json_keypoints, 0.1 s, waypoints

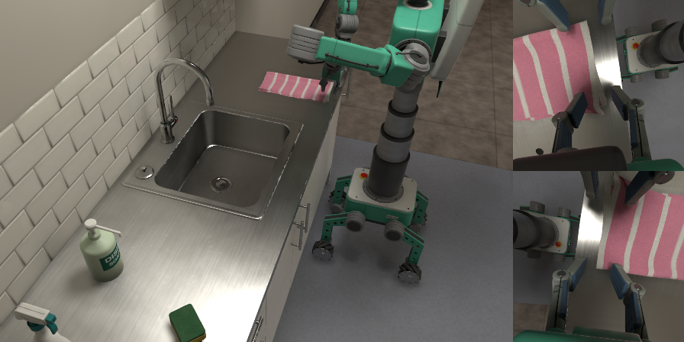R 306 -19 51, 6 26 -96, 100 -3 6, 35. L 306 83 47, 6 -26 -96, -100 -4 -6, 36. Base. Camera 55 1718 1124, 24 -69 -69, -95 -32 -1
{"right": {"points": [298.0, -51.1, 166.6, 278.1, -18.6, 49.5, 333.5, -20.3, 52.7]}, "left": {"points": [298.4, 113.8, 162.2, 277.7, 81.6, 45.0, 334.0, 83.6, 48.1]}, "base": [0.0, 0.0, 0.000]}

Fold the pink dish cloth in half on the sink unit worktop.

{"right": {"points": [298.5, -50.6, 163.4, 278.0, -18.8, 46.2, 333.3, -18.8, 49.7]}, "left": {"points": [298.6, 114.8, 161.4, 277.9, 83.6, 44.0, 334.1, 84.2, 47.4]}, "base": [0.9, 0.2, 0.001]}
